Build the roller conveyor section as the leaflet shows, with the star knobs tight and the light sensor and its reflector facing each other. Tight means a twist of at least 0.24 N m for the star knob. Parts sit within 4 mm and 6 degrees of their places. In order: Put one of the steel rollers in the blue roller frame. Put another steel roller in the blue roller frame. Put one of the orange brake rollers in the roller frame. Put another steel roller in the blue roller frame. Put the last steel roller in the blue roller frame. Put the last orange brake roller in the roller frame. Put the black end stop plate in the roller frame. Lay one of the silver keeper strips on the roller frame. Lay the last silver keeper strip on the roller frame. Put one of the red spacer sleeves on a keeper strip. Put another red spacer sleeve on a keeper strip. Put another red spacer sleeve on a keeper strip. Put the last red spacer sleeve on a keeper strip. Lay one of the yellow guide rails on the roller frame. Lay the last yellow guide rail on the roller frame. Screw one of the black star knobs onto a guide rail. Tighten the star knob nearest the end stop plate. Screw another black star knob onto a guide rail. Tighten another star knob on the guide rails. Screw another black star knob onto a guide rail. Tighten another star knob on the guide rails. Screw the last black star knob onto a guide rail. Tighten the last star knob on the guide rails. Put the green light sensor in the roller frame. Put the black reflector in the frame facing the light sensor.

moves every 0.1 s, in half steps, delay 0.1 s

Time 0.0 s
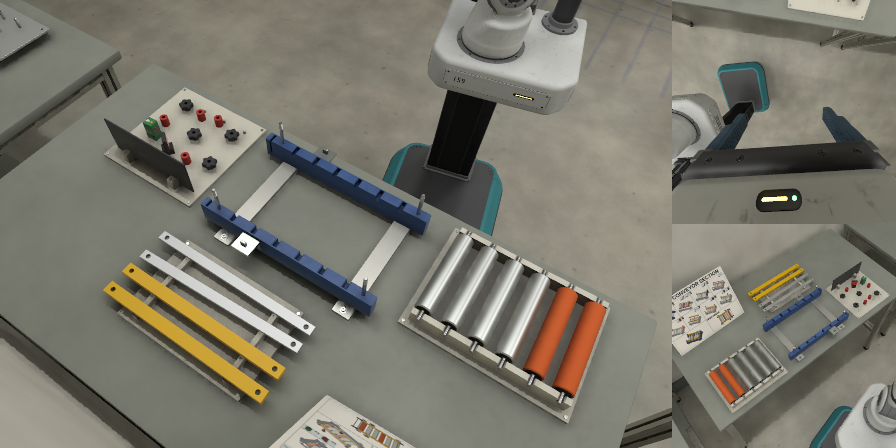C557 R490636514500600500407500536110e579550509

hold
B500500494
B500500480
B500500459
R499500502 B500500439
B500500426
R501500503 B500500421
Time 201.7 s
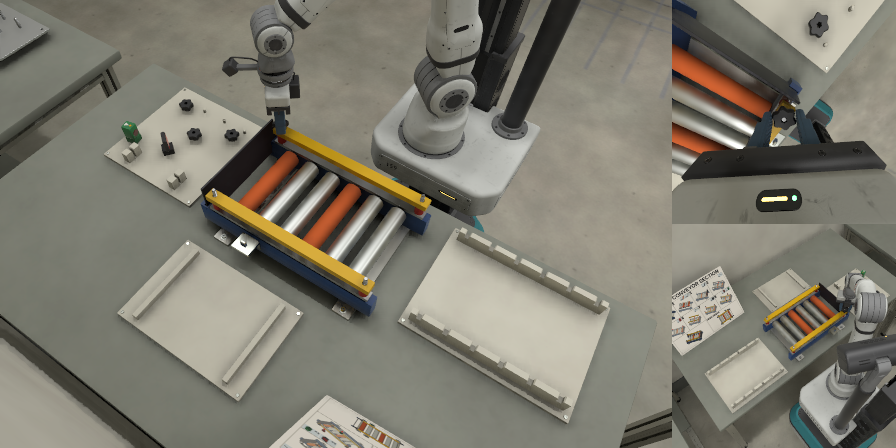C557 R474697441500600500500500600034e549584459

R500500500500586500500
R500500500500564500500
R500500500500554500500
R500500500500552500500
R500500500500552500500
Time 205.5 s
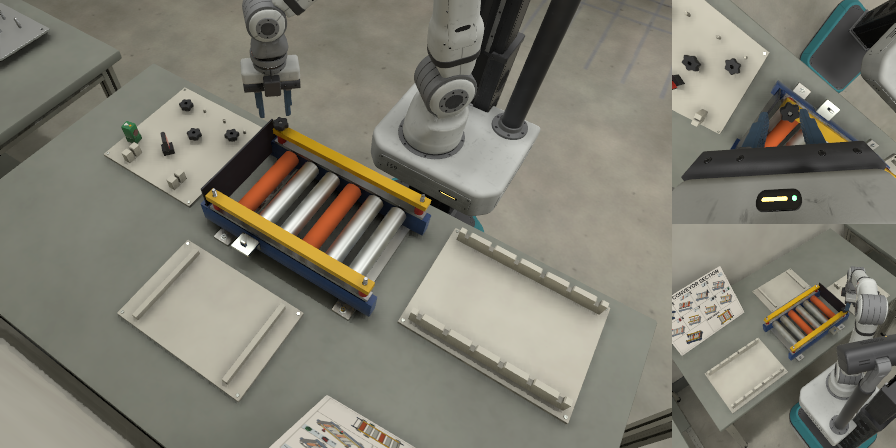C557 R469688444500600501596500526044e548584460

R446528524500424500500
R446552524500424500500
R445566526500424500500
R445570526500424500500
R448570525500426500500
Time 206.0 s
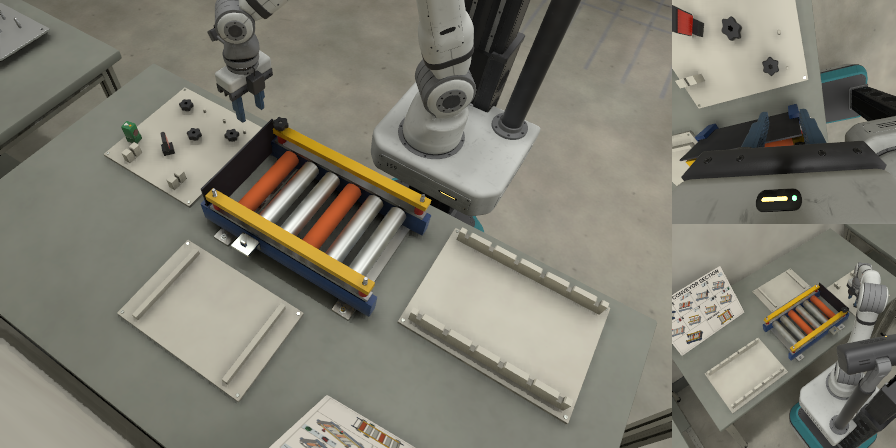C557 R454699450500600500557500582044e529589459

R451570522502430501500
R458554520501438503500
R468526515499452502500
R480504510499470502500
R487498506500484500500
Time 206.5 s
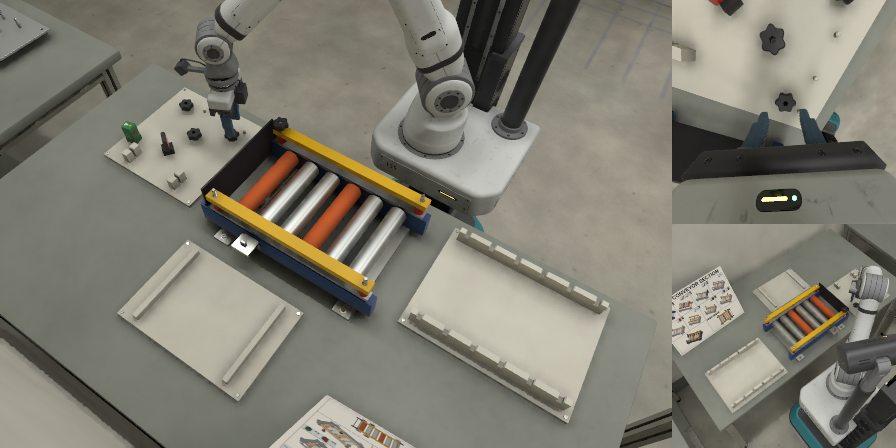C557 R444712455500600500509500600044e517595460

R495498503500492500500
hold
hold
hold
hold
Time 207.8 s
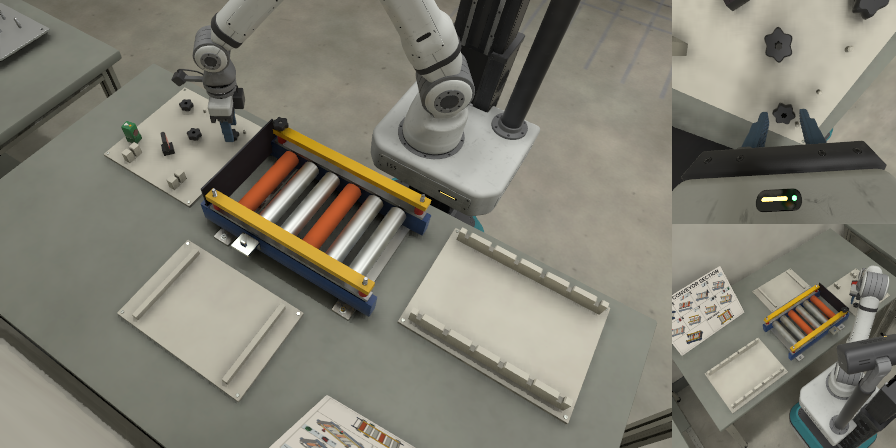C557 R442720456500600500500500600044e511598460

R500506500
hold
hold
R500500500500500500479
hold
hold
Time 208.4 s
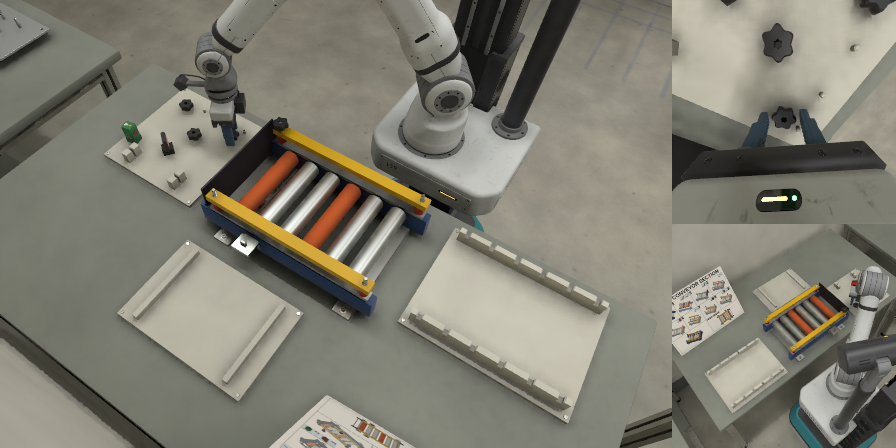C557 R442721456500600500500500600041e511599460

hold
hold
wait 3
R500492500
R501486498500498500500
R499482496500492500500
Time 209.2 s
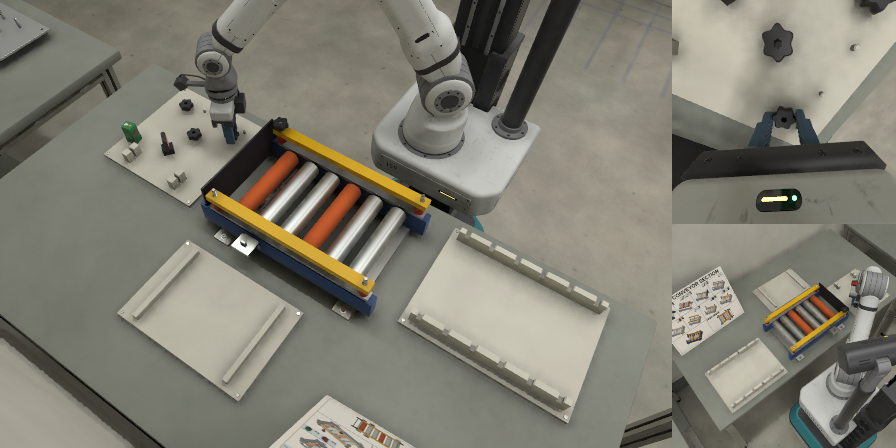C557 R442721456500600500500500600033e511598460

R499482489500482500500
R501476473500460500500
R501468458500438500500
R502462450500422500500
R500460448500416500500
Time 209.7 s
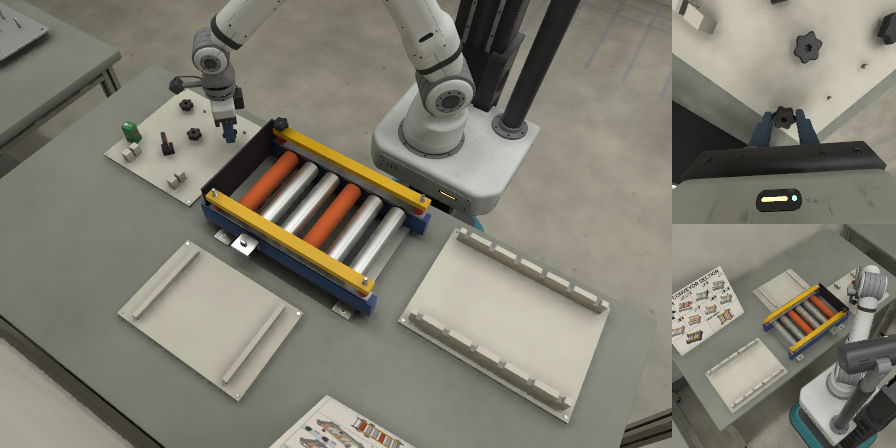C557 R442715450500600500472500596033e514597458

R501452446500416500500
R501444446500416500500
R502438448500416500500
R500438448500416500500
R501438446500416500500
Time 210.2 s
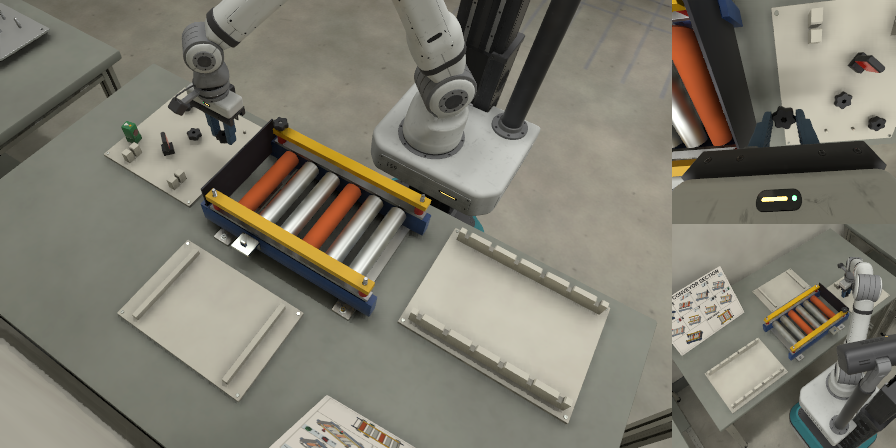C557 R443700435500600500409500541033e522593452

R501440446500416500500
R500454448498416499500
R500470448499416497500
R499488445500416500500
R501496446500416500500
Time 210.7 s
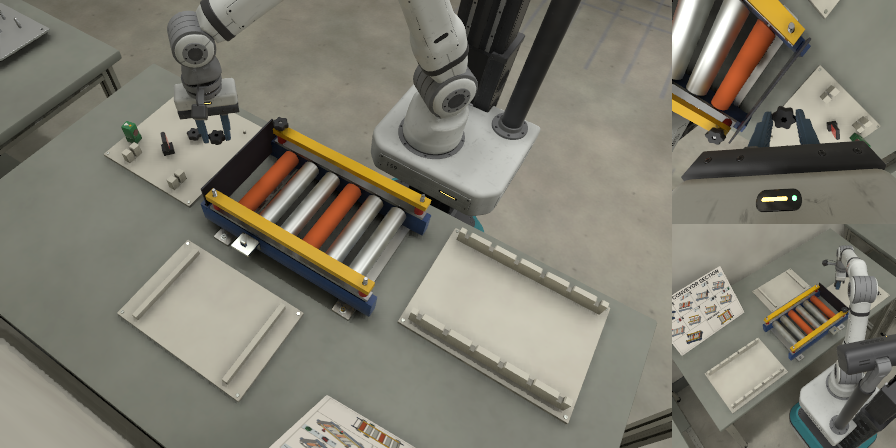C557 R443688420501600500406501466033e524593448

R501498446500414500500
R500500448498414499500
R500502448498416499500
R500500448498418499500
R500502449500420500500
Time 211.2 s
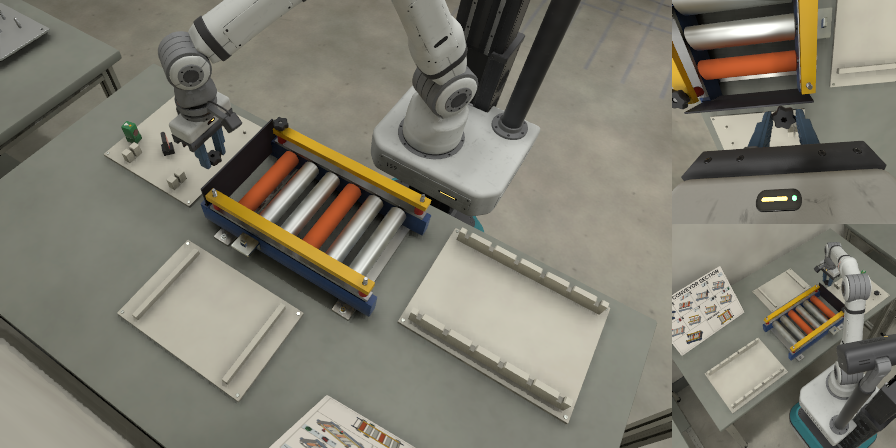C557 R444688406501600500458500409033e522595442

R500504454500426500500
R502504463498440499500
R501504473498456499500
R499506483499474502500
R501506492499488502500
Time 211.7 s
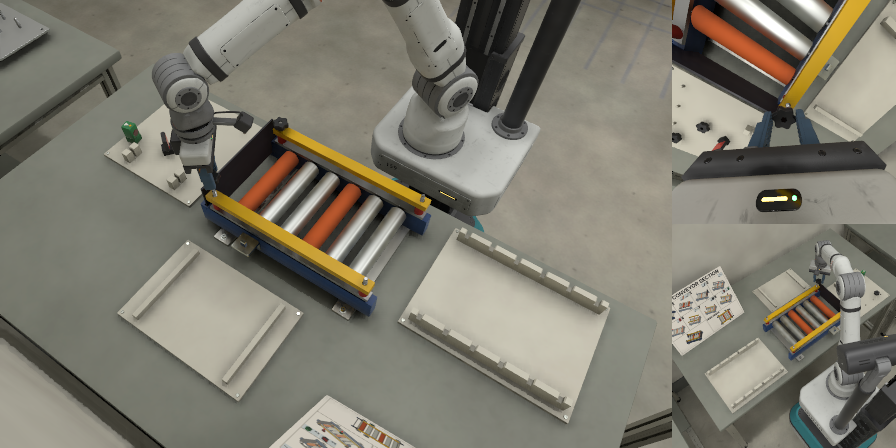C557 R444689396501600500512500401033e520597438

R501504498
R500502500
R500502500
hold
hold
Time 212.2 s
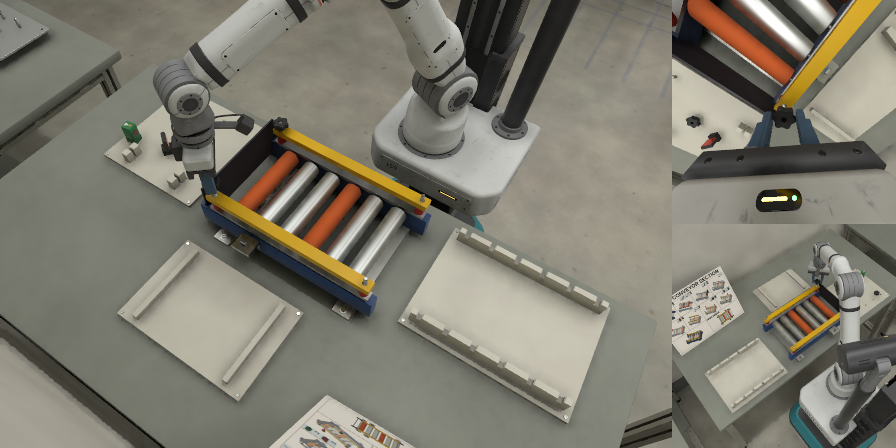C557 R444690395500600500515500401033e520597438

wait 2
R500502500
R500506500500498500500
R502510501
R501512503
R501512503
R500512500
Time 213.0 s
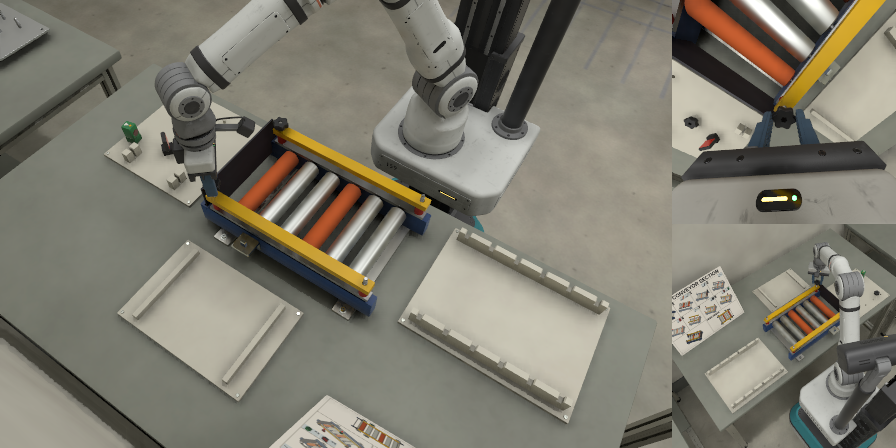C557 R444692395500600500516500401033e519597438

R500512500
R500512500
R500512500
R500510500
hold
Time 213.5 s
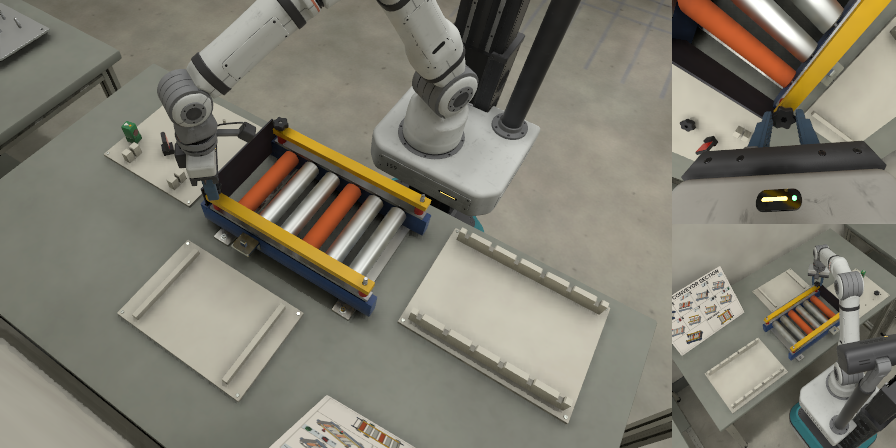C557 R444696395500600500516500401033e518598437

hold
R499502502502548501500
R499502502500596500500
R499502502500618500500
R499502502500620500500
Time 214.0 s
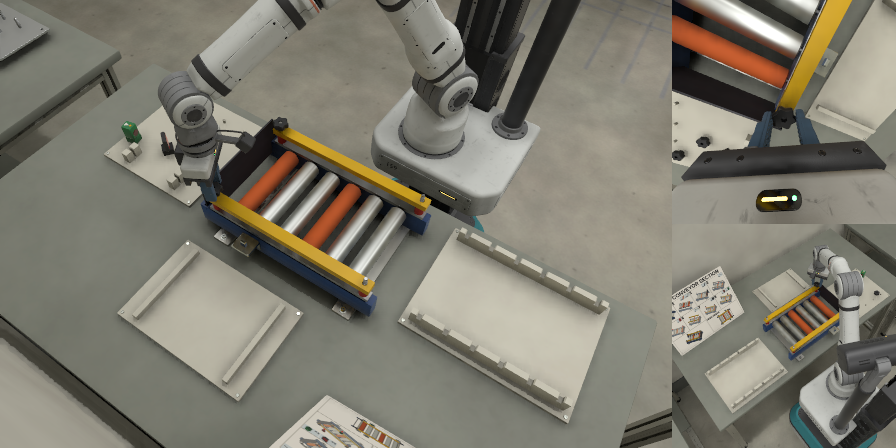C557 R444696395500600500482500402033e518598437

R499502502500620500500
R499502502501620498500
R499502502501622498500
R499502502500622500500
R499502502500620500500
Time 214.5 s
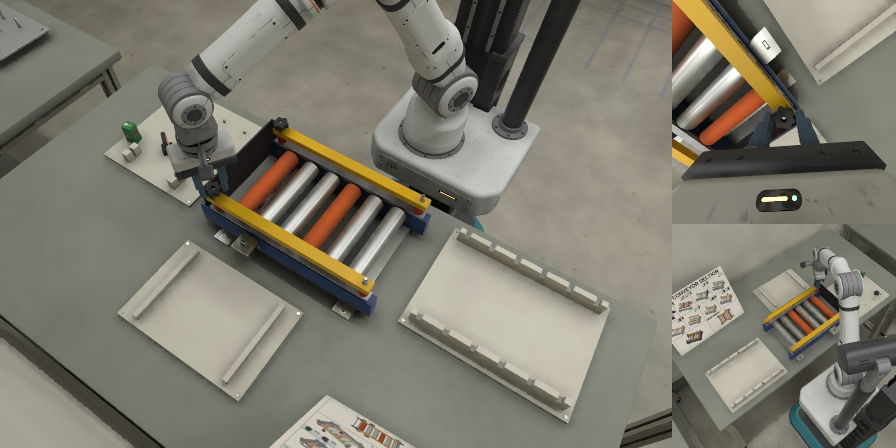C557 R444696395500600500402500481033e518598437

R499502502500620500500
R499502502500620500500
R499502502498620499500
R499502502498620499500
R499502502500620500500
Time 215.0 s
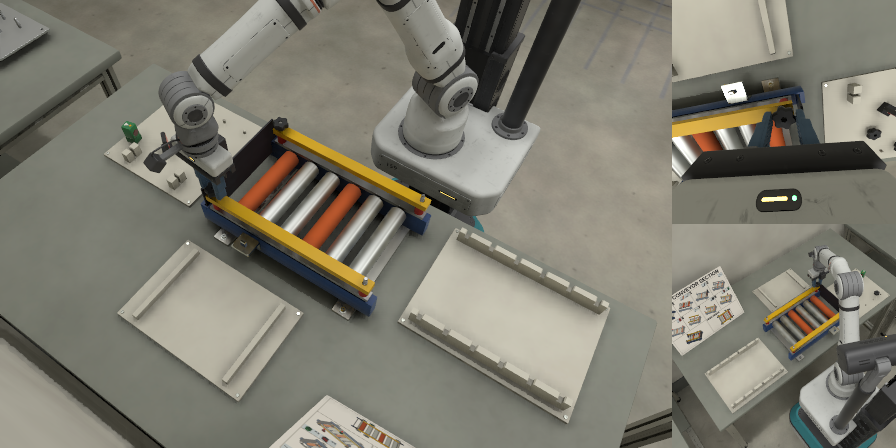C557 R444696395499600500438500579033e518598437

R500502500500620500500
R500502500498620499500
R500502500498620499500
R500502500498620499500
R500502500498618499500
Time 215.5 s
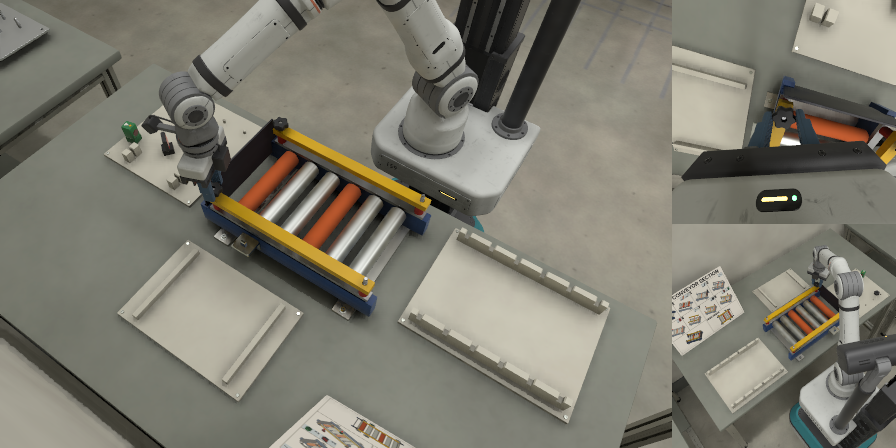C557 R444696395499600500542500591033e518598437

R500502500500618500500
R500504500500620500500
R500504500499620502500
R500504500499620502500
R500504500500620500500
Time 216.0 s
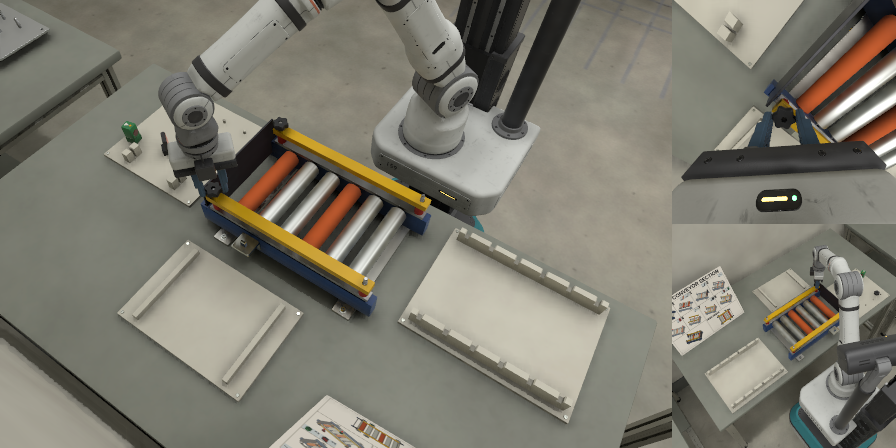C557 R444696395500600501600500505033e518598437

R500504500500620500500
R500504500499610502500
R499502502499570502500
R499502502500528500500
hold
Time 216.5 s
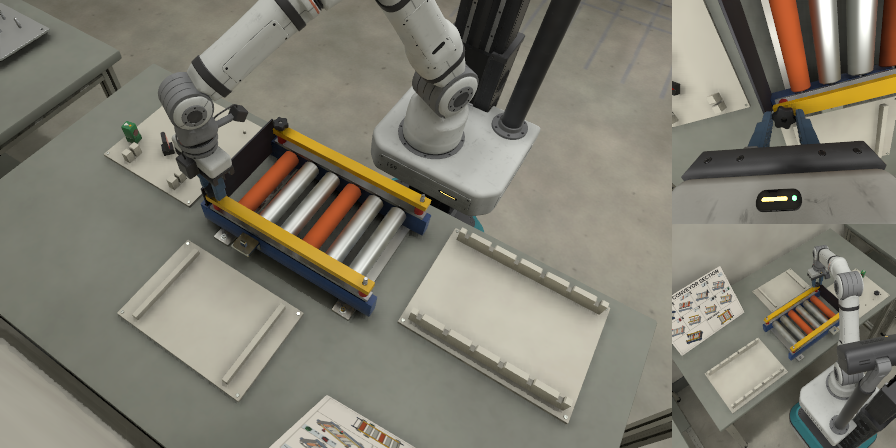C557 R444696395500600500570500429033e518598437

hold
R500500500
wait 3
R500502500500498500510
R499502502500490500500
R499502502500448500500
R500502500500406500500
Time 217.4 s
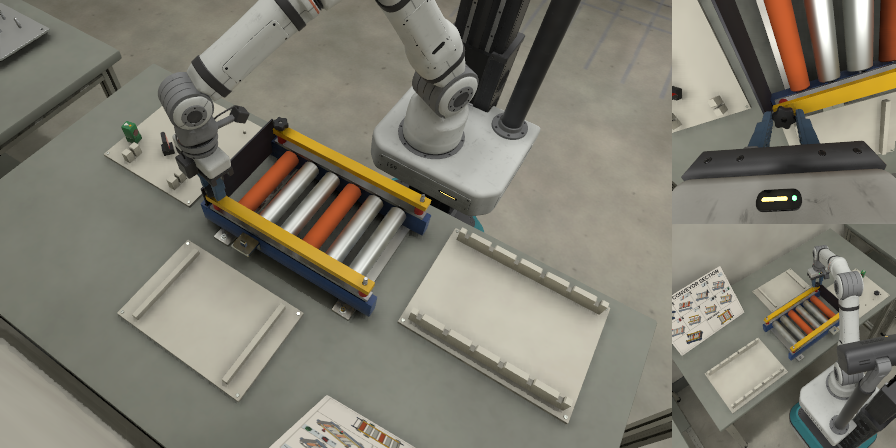C557 R444696395500600501573500432041e518598437

R500500500500384500500
R500500500500380500500
R500500500500380500500
R500498500500380500500
R500498500500380500500
